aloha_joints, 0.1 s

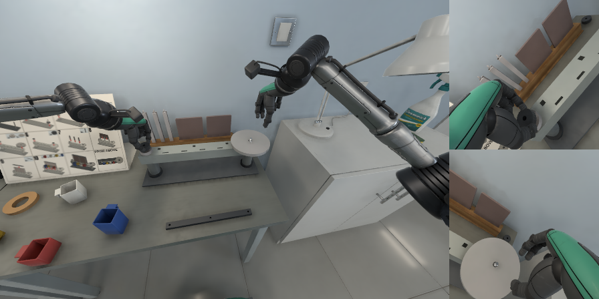R joints 79 47 -47 104 52 -92 43, 594 -205 242, 0 0 -100, 100 -2 0, 42, tips 15 18 124, 24 76 125, 6 76 125, -10 40 66, -21 39 60. L joints 126 53 -120 102 79 -46 39, 601 195 158, 0 0 -100, -96 27 0, 14, tips 19 -28 124, 14 -69 125, 6 -45 63, -10 -43 56, -22 -42 51. Torso joints 181. Base. Head -8 30. Camera 179 -13 492, 74 -12 -66, -14 -99 3
[2.192, 0.929, -2.089, 1.780, 1.381, -0.807, 0.688, 0.15, 0.019, -0.028, 0.124, 0.014, -0.069, 0.125, 0.006, -0.045, 0.063, -0.010, -0.043, 0.056, -0.022, -0.042, 0.051, 1.380, 0.816, -0.827, 1.814, 0.915, -1.603, 0.744, 0.44, 0.015, 0.018, 0.124, 0.024, 0.076, 0.125, 0.006, 0.076, 0.125, -0.010, 0.040, 0.066, -0.021, 0.039, 0.060, 0.181, 0.000, 0.000, 0.000, -0.139, 0.524]

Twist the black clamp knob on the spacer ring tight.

[2.185, 0.936, -2.081, 1.764, 1.417, -0.794, 0.615, 0.00, 0.013, -0.053, 0.115, 0.019, -0.044, 0.116, 0.006, -0.045, 0.063, -0.010, -0.044, 0.055, -0.021, -0.042, 0.051, 1.381, 0.813, -0.828, 1.812, 0.914, -1.604, 0.744, 0.44, 0.015, 0.018, 0.124, 0.024, 0.076, 0.125, 0.007, 0.076, 0.125, -0.010, 0.040, 0.066, -0.021, 0.039, 0.060, 0.181, 0.000, 0.000, 0.000, -0.138, 0.524]
